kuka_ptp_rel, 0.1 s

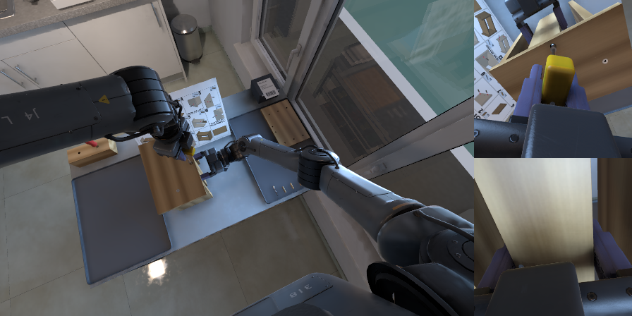R joints 39 10 -73 36 -34 60 12, 478 59 196, 1 100 0, 100 -1 0, 74. L joints 118 8 -126 101 -54 22 53, 463 37 420, -1 1 -100, -78 62 1, 26. Torso joints 659. Base. Camera 209 -21 964, 30 -13 -94, -40 -92 0

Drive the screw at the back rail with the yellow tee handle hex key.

R: PTP_REL {A1 -0.04, A2 0.16, A3 0.18, A4 0.35, A5 -0.12, A6 -0.23, A7 -0.02}
R: GRIP(64.4)
L: PTP_REL {A1 -0.05, A2 0.16, A3 0.24, A4 0.06, A5 -0.21, A6 -0.30, A7 -10.78}
L: GRIP(0.0)
